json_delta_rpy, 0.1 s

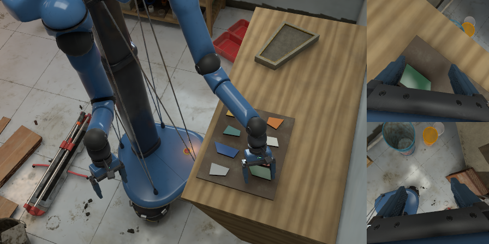R 347 -399 198, 27 -18 -95, -8 -98 17, 94. L 662 49 63, 38 -28 -88, -58 -81 0, 94. Base. Camera 1039 -545 1511, -45 33 -83, 68 72 -8

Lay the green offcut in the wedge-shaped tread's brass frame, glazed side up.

{"left": {"position": {"x": -3.6, "y": 6.7, "z": -0.4}, "rotation": {"roll": 0.0, "pitch": 0.0, "yaw": -0.5}}}
